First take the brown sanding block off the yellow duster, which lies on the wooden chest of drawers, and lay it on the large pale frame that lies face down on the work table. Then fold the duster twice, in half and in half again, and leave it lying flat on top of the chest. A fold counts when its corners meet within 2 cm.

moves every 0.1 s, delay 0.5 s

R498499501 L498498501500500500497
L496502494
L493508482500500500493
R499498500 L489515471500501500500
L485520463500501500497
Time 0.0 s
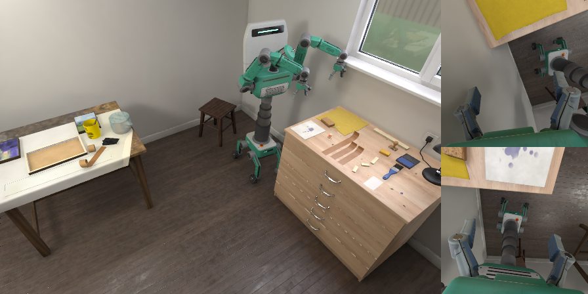C541 R665788749500600500408500460116e587710775 L759778812501600501408501460116e680701837

L482523460
L481524458500500499497
L482524458499501499500e498513471
L484524457499501500496
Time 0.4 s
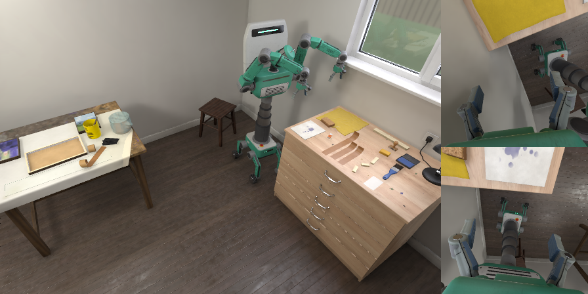C541 R665788749500600500408500460116e587710775 L757781805500600501408501461109e680702833

L486523458
L486522459499501500497e511509482
L485523459e517507487
L484525457e520509485
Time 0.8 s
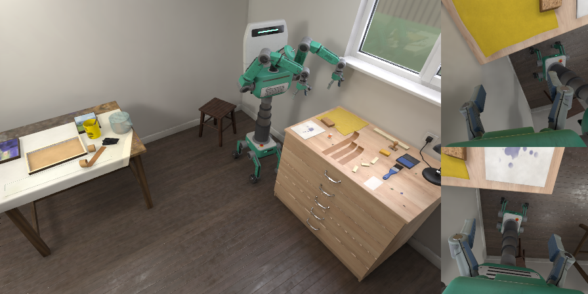C541 R665788749500600500408500460116e587710775 L750792788501600501408502462103e678707822

L484526456e518513481
L483525458e518514481
L483523461499501500500e514515480
L484520464e514515481
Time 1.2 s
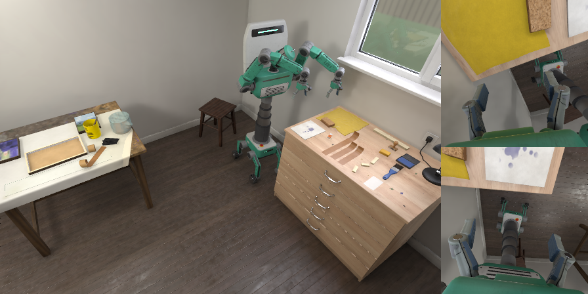C541 R665788749500600500408500460116e587710775 L744802770501600501407501463096e681711814

L485518468e512515482
L487515473e509515484
L490509481e507511489
L495503492499501499500e505505495
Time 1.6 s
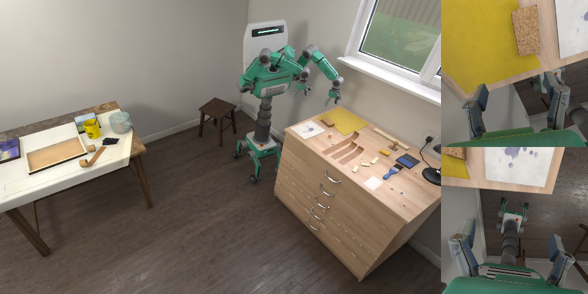C541 R665788749500600500408500460116e587710775 L738814752501600501407501463096e687716806

hold
hold
L499498501500500500500
hold
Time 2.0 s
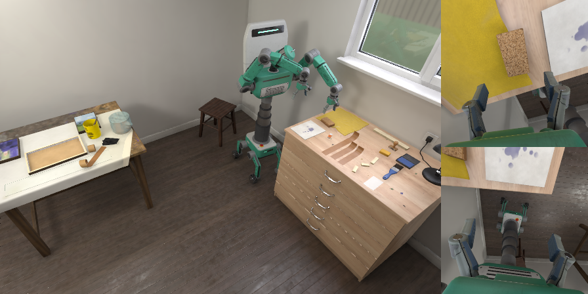C541 R665788749500600500408500460116e587710775 L733821741501600501407501464096e690722800

L499500499500500500497
L501510495
L503521491500499500507
L504529489
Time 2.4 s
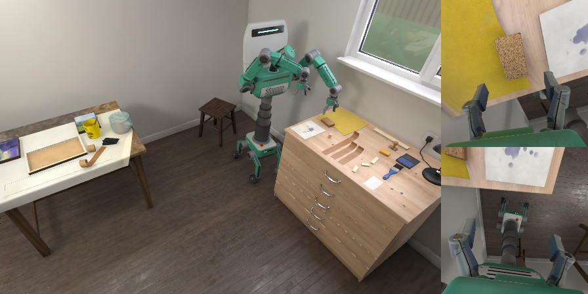C541 R665788749500600500408500460116e587710775 L733821740501600500407501464096e690721800

L504531489
L501529493500500500500
L500525496
L499520498
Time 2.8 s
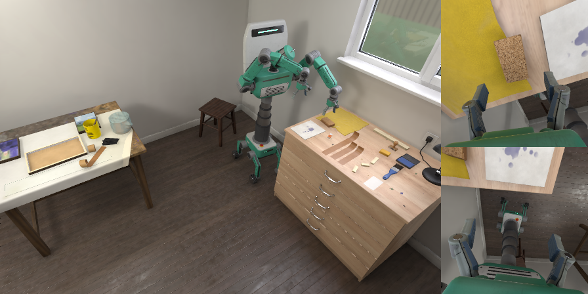C541 R665788749500600500408500460116e587710775 L734826738501600501407501464095e692725797

L500515499
L499507501
L499501501
hold
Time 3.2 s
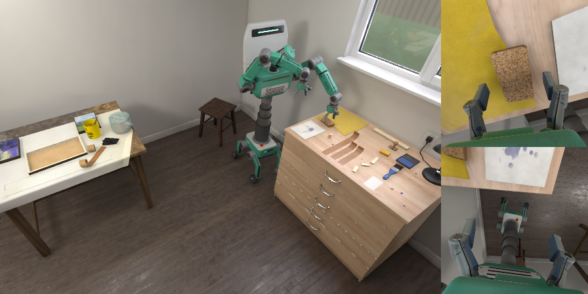C541 R665788749500600500408500460116e587710775 L735838735500600502407501463093e696732791

L498498501500500500460
L499498500500500500460
L499498500500500500460
hold
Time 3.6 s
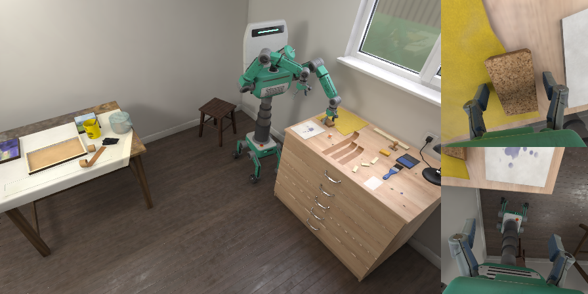C541 R665788749500600500408500460116e587710775 L735843734501600501407501463093e697734789

hold
L499498501500500500460
L499498501500500500478
hold
L499496501
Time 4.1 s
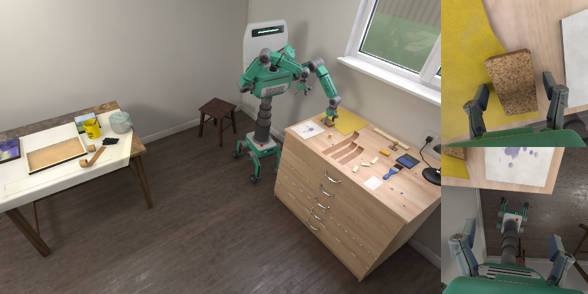C541 R665788749500600500408500460116e587710775 L735843734501600501407501463092e697735789

L499485500
L499473500500498500500
L497461503500493500500
L493456507500488500500
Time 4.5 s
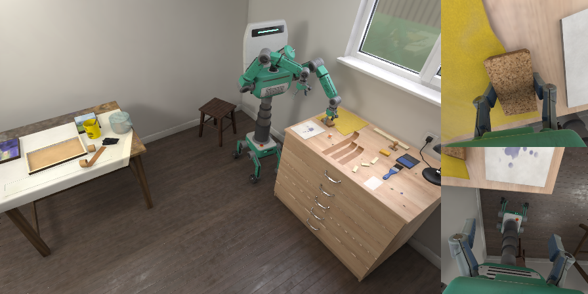C541 R665788749500600500408500460116e587710775 L735843734500600501407501463060e697735789

L488453511500484500500e485477519
L484454515500482500500e488475524
L481457519500481500500e486475526
L479462520501481500500e486478525
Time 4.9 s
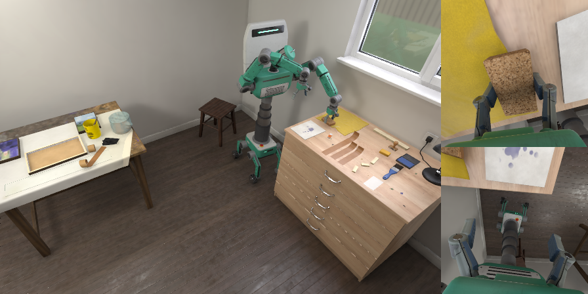C541 R665788749500600500408500460116e587710775 L736836734500600501408501461060e695730792

L478468519501481500500e490481524
L479475516501483500500e494485522
L487486510501489500500e498492512
L495494504
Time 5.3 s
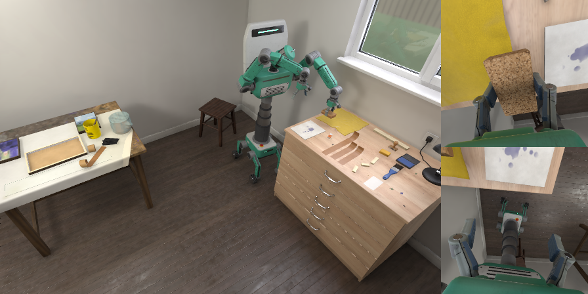C541 R665788749500600500408500460116e587710775 L731818739500600500419500441060e688719803

hold
hold
hold
L498498501
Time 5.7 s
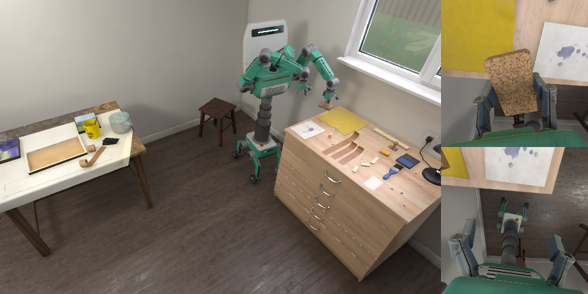C541 R665788749500600500408500460116e587710775 L723806747501600501437501422060e684712812

L497497501
L496496501
hold
hold
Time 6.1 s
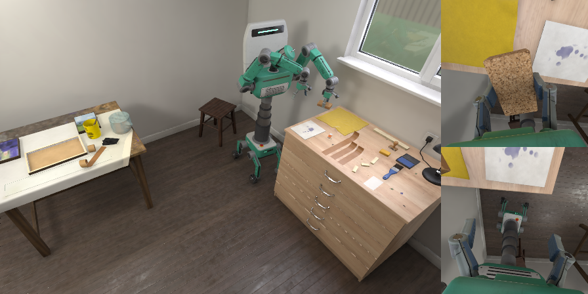C541 R665788749500600500408500460116e587710775 L723806747500600502438502422060e684712812

hold
hold
B502497496
B506491485
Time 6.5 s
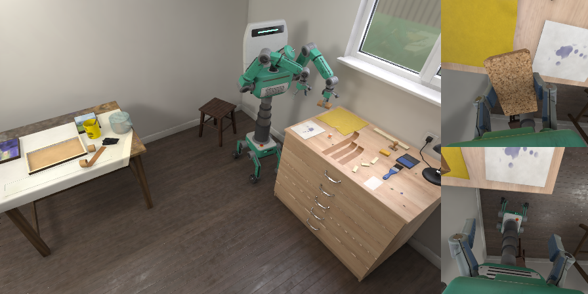C541 R665788749500600500408500460116e587710775 L722805747500600502438502422060e684711813

B512482471
B518472456
B523463444
B527457435
B529453428
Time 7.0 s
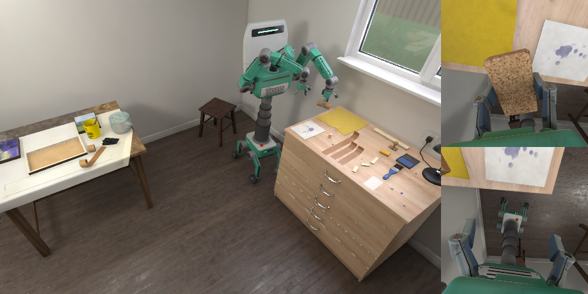C541 R664788749500600500408500461116e585710774 L721805746500600502437501422060e683711810

B530452424
B529452424
B528455427
L503498503499500501500 B526459434
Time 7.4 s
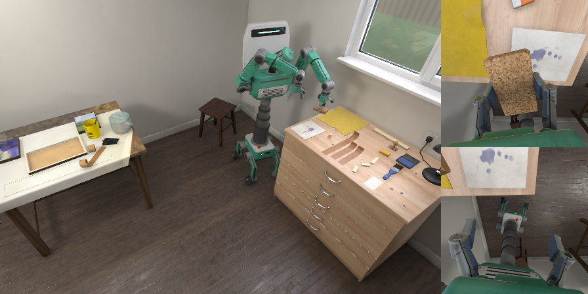C541 R644788730500600500404500474116e564710765 L700805720500600502427501431060e667712786

B522465444
B518472456
B512481470
B506491485
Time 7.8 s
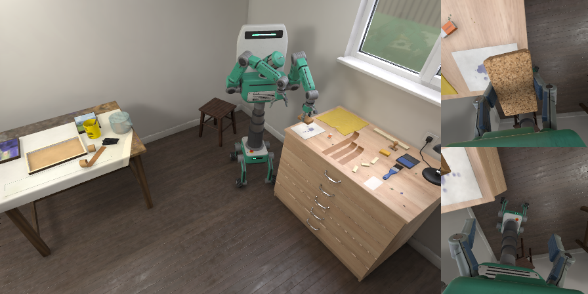C541 R604788708501600500400501495116e537710759 L657805685501600502414502449060e641712758

B505496490
B513495482
B524489468
B534483454
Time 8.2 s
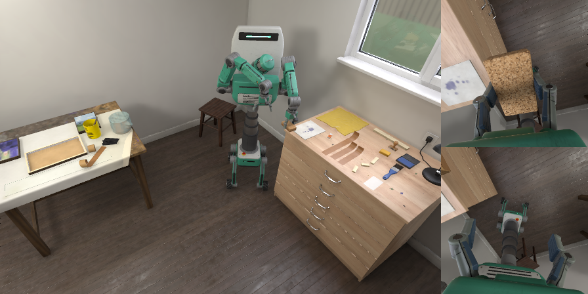C541 R575788698501600500401501510116e520710758 L624805668501600501408502462060e623711743

B543477441
B549473432
B553472426
B554472424
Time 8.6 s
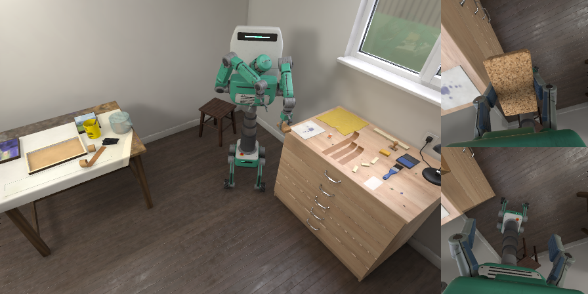C541 R570788695500600499401500515116e515710756 L617804663500600500406500467060e618711735

B553474426
B549476431
B543479439
B534483451
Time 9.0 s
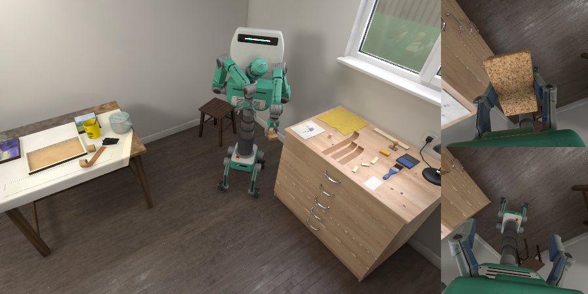C541 R539788680500600500405500532116e494710751 L579805640501600501401501484060e591712711

B525488465
B514494481
B507498490
B510501486
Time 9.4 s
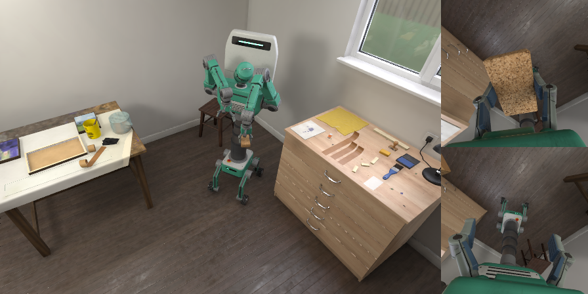C541 R500788670501600500414501551116e474710749 L532805623502600501400501504060e560711691

B520502473
B532502458
B542501445
B551501435
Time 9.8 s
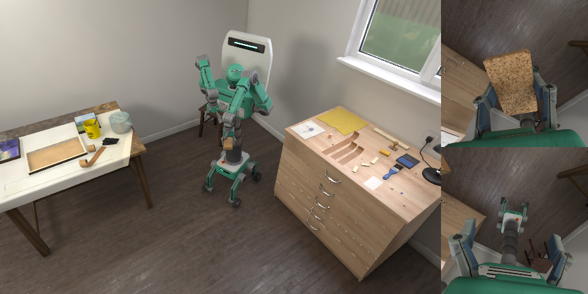C541 R483788669501600500419501558116e467710749 L511805619502600501401502513060e549711685

B556501428
B558501425
B558501424
B556502427
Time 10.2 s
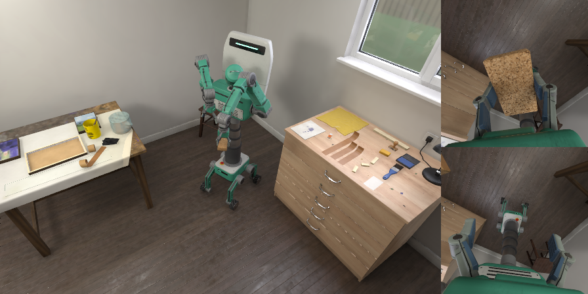C541 R472788665500600500424500565116e460710746 L495805613501600501402500522060e534711673

B550502434
B543502444
B534502456
B523502470
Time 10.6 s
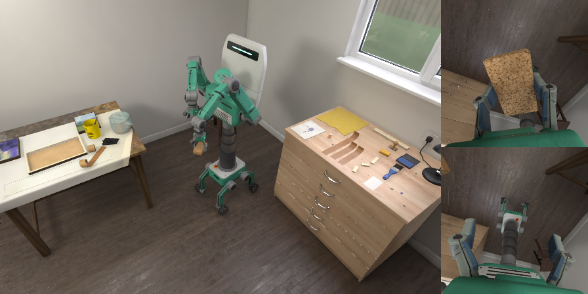C541 R440788662500600500440500580116e445710744 L451805606501600500409501542060e502711657

B511501485
B506502491
B511508483
B521515468
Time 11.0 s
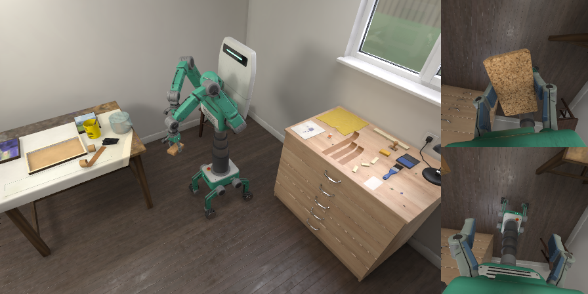C541 R413788664501600500455500589116e433710744 L413805607502600500418501558060e476711648

B530521453
B539525441
B546528433
B550530427
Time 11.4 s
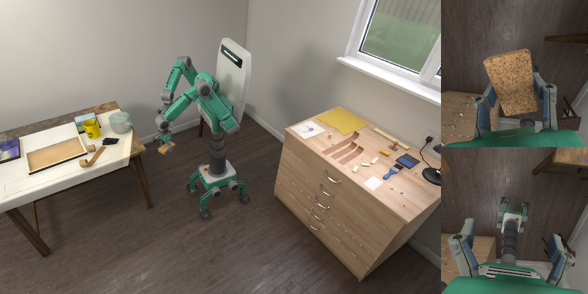C541 R407788666500600500460500591116e431710743 L404805609501600500421501562060e469711646

B550530424
B550529425
B547527430
B542525438
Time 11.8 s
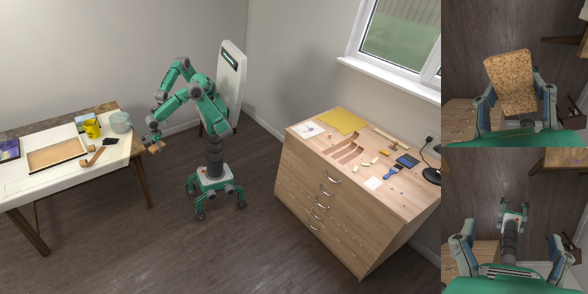C541 R390788665500600500473500596116e426710737 L380805609501600500431501572060e447711635

B534521449
L503497503 B524516463
B514510478
B506505489
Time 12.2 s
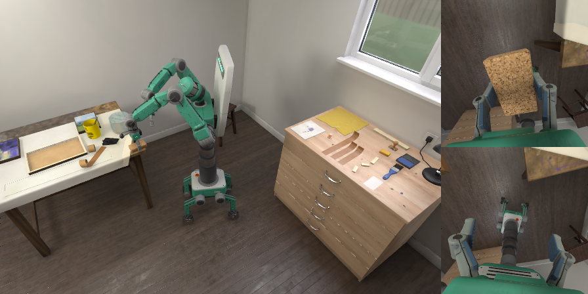C541 R367788668500600500494500600116e417710733 L345805615501600500448501585060e417711628

B504507488
B507516477
B513527462
B518536448
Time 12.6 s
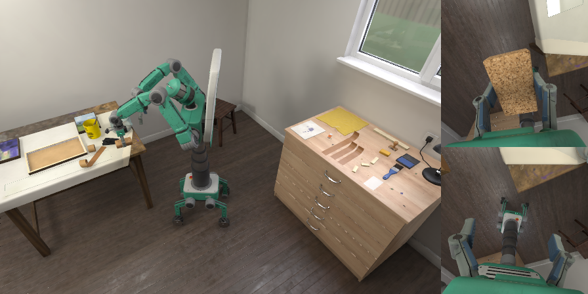C541 R353788673500600500508500600116e413710731 L324805624502600499460501592060e400711627

B523543437
B526548429
B528550425
B528549424
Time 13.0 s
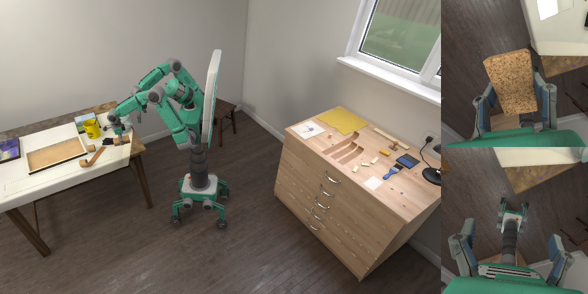C541 R351788677500600499513501599116e412710727 L320804629501600499465501594060e393711625

B528547426
B525543432
B522538440
B518532452
